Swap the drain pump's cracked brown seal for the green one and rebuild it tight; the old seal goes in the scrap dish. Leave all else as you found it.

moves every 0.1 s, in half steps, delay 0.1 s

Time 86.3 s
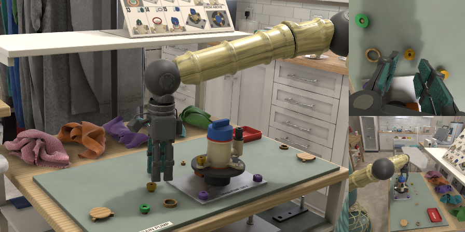C517 R497612512500600500475500597039e612531540

R546416503e559474491
R554410506500502500495e566474491
R555412507500504500494e564478491
R553418508e560482489
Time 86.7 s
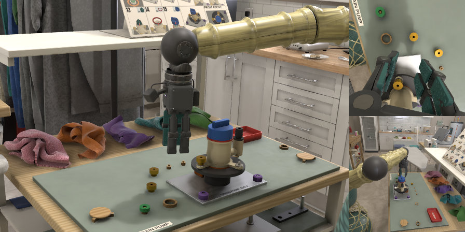C517 R508593513499600500477500597036e626526538

R548424508501504498500e551484490
R536440506
R525458503
R512480503
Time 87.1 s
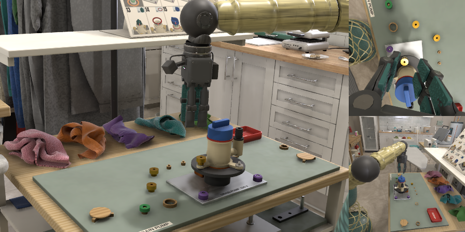C517 R517580514499600500479499598036e635523536

hold
R500500500
hold
hold
hold
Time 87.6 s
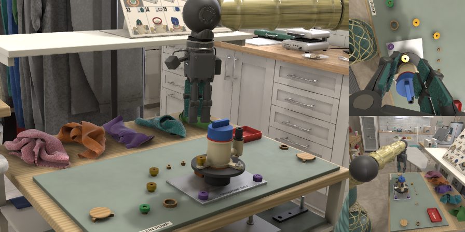C517 R517579515500600500479500598036e636523536

R500518500500502500500
R500538500500504500500
R501558503500510500500e497518512
R500568504500518500503e499522514
